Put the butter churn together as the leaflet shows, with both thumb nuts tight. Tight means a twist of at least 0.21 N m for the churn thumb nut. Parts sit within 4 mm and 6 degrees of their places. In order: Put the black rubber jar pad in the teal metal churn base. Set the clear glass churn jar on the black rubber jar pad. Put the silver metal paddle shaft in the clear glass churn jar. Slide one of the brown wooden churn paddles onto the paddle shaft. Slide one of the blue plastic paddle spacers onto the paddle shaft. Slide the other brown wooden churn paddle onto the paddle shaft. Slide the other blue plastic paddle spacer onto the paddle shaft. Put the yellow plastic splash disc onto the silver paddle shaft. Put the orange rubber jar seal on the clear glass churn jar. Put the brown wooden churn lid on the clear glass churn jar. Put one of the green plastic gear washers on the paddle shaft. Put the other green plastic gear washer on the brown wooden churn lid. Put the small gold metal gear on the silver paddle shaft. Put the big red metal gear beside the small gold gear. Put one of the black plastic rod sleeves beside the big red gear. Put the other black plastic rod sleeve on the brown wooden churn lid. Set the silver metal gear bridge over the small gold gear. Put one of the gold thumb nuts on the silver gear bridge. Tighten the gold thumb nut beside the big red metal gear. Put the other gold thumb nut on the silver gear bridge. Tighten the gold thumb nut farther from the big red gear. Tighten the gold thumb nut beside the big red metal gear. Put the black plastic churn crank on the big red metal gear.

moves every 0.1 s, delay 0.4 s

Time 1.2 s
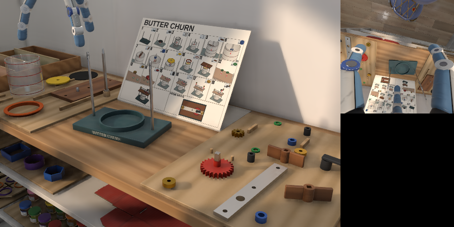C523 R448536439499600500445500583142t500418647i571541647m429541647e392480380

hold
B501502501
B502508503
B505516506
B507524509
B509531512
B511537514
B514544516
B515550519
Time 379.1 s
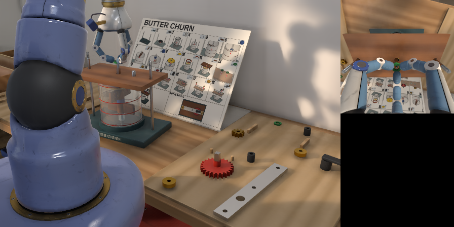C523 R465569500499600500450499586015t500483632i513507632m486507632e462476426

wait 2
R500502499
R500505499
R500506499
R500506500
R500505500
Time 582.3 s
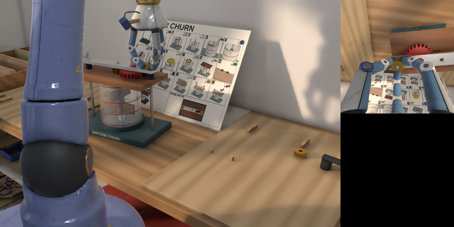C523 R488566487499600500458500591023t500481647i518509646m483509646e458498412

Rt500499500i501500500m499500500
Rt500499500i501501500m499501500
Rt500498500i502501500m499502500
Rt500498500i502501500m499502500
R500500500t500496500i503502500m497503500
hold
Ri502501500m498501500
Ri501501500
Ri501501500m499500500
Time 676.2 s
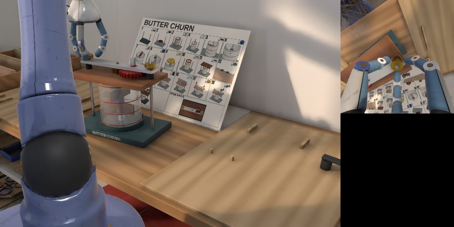C523 R442565513499600501510499600038t500473647i523514646m476513647e441510433

Rt500500499i496497500m504498500
Rt500502500i499500500m501499500
Rt500514494i485492492m515491492
Rt500526487i473484481m528484481
Rt500532480i464479470m537479470
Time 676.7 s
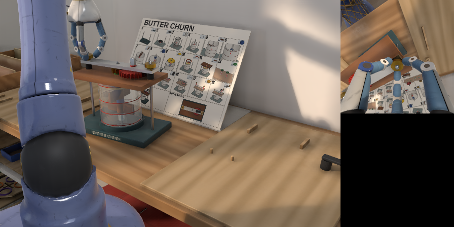C523 R442565513499600501510499600026t500479647i518510647m481511647e441510433

hold
R499499501m535481472
hold
Rm535482472
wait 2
R499499501500504500500
R499499501500509500500
R499499501500512500500
R499499501500515500500
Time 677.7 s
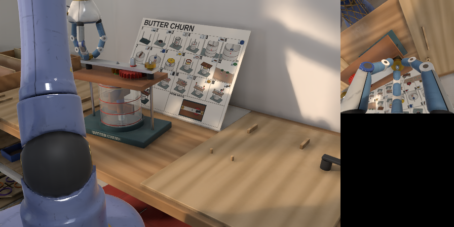C523 R442566513499600500510500600021t500482646i516510646m483508646e441510433

R498499501501516500500
R498499501501516500500i463482471m531479474e494501500
R498499501500514500500e494502501
R498499502500511500500i461484470m530476473
R500499501i463486472m531475472
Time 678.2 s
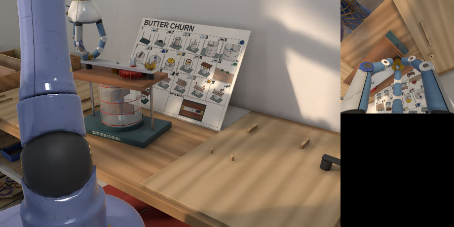C523 R442566513500600500526500597021t500481646i518507646m486511645e441511433

hold
Ri463489473m531474472
hold
R500499500500501500500m530473472
R500499500500505500500i462490473m530472472
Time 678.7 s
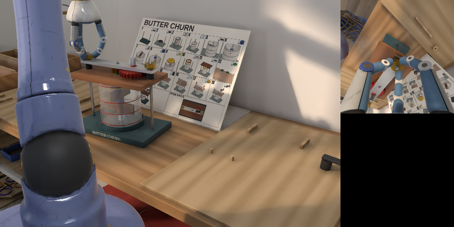C523 R442566513500600500546500589021t500482646i517504645m486513646e439511434

R500499500500509500500
R500499500501512500500i462491472m529471471
R501499500501514500500
R501499500500516500500t501529482i461493473m528469472
R501499501500516500500t501529482m527467471
R501498501500514500500t501529482i460496473m526466471
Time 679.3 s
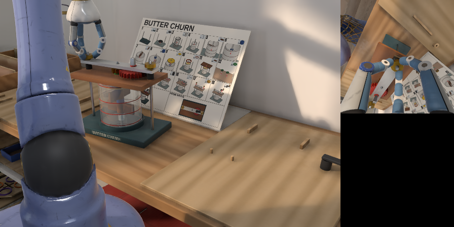C523 R441566513500600500554500584020t500482646i517504645m486514646e439511434

R501498500500511501500t501529482i461498474m526464471
R501498500500507501500
Rt501529482i460499474m525463470
Rt501529482i460500474m525462470
R501498500501501500500t501529481i460501474
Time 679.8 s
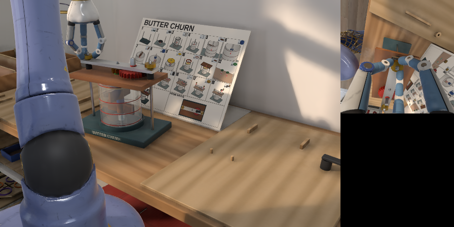C523 R441566513500600500573500568020t500482646i516502645m487515646e438511434

Rt501529481m524461469
Rt502529481i460502474
R502498500500502500500t502529482m524461469
R502498499500506500500t502529482i460502475m525461469
R502499499500511500500t502529482
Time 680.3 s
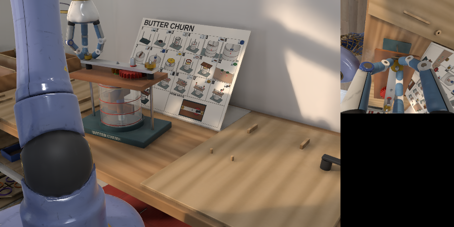C523 R441566514500600501575500566020t500482646i516502645m486515646e438511434

R502498499500516500500t502529482i461502475m527462468
R502498498500518500500t502529482
R502499498500517500500t502529482
R502498497500514500500t501528482m532468468
R502498497500509500500t501528482i463497475m534470468
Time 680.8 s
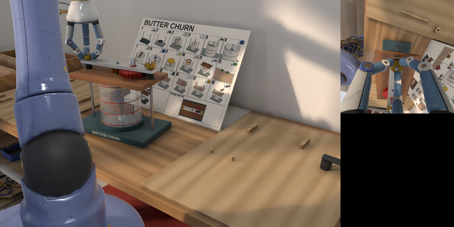C523 R441566514500600501581499558020t500483646i515505645m481511646e437512434

Rt500522485i471477473m529504485
Rt500518489i474474475m526507490
Rt500513493i478477477
Ri479482479m526507488
Rt500515490m527507485
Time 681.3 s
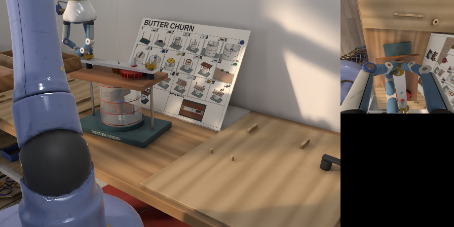C523 R438566515500600501592499540010t500496639i505514643m490483633e436512434

Rt500490506i511501505m500523509
R510500496i509502505m496519509
R508500497t500489506
R505501498t500486505i508501502m495518507
R504502499t500483504i508502501m490522507
